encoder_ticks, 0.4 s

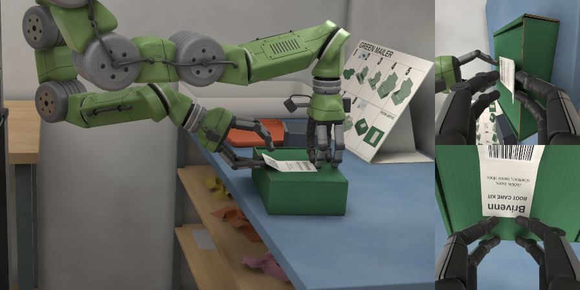R joints -19 27 50 24 41 -121 -31, 617 -16 90, 5 1 -100, -3 100 1, 23, tips 19 -20 146, 18 20 146, -18 20 146, -18 -20 147. L joints -46 -28 27 108 -25 -66 64, 483 -13 102, 90 -11 -42, -41 6 -91, 23, tips 19 20 146, 18 -20 147, -18 -20 147, -18 20 147. Torso joints 734. Base. Camera 162 -1470 531, 15 95 -27, 99 -14 5
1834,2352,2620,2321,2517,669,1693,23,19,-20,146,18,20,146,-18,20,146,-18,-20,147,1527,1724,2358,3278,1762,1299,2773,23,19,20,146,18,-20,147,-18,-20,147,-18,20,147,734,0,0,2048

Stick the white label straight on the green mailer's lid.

1833,2341,2611,2327,2505,682,1693,37,21,-23,147,18,29,150,-18,21,146,-18,-21,147,1572,1704,2371,3294,1834,1358,2655,22,19,19,146,18,-20,147,-18,-20,147,-18,19,146,734,0,0,2048
